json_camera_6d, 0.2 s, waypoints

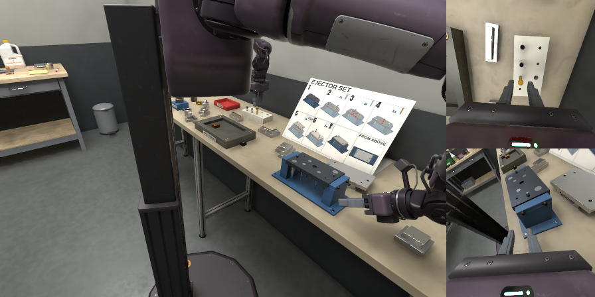R 344 149 642, -50 18 85, 86 4 50, 26. L 189 -248 1278, 0 87 49, 80 -30 53, 29. Base. Camera 510, 1 -87 -49
{"right": {"position": [0.344, 0.149, 0.642], "rotation": [-0.050, -0.984, 0.174, 0.864, 0.044, 0.502], "gripper": 0.026}, "left": {"position": [0.189, -0.248, 1.278], "rotation": [-0.606, -0.391, 0.692, 0.795, -0.298, 0.528], "gripper": 0.029}, "base": [0.000, 0.000, 0.000]}

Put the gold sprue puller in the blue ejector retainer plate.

{"right": {"position": [0.343, 0.149, 0.642], "rotation": [-0.050, -0.984, 0.174, 0.864, 0.044, 0.502], "gripper": 0.026}, "left": {"position": [0.189, -0.242, 1.280], "rotation": [-0.606, -0.392, 0.692, 0.795, -0.297, 0.528], "gripper": 0.029}, "base": [0.000, 0.000, 0.000]}
